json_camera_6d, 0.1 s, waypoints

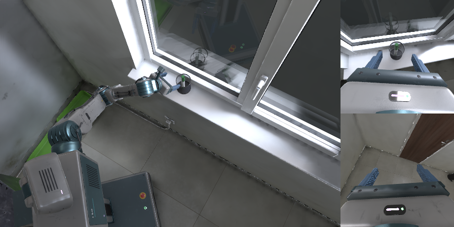R 55 695 809, 68 58 45, -28 77 -58, 110. L 4 -163 1469, 55 -24 80, 69 67 -28, 83. Camera 1546, -6 -33 -94
{"right": {"position": [0.055, 0.695, 0.809], "rotation": [0.680, -0.264, -0.684, -0.279, 0.769, -0.575], "gripper": 0.110}, "left": {"position": [0.004, -0.163, 1.469], "rotation": [0.462, -0.706, -0.538, 0.693, 0.665, -0.278], "gripper": 0.083}}

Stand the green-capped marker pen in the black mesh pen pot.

{"right": {"position": [0.055, 0.695, 0.809], "rotation": [0.679, -0.265, -0.684, -0.279, 0.769, -0.575], "gripper": 0.110}, "left": {"position": [-0.010, -0.156, 1.446], "rotation": [0.457, -0.713, -0.532, 0.696, 0.659, -0.286], "gripper": 0.083}}
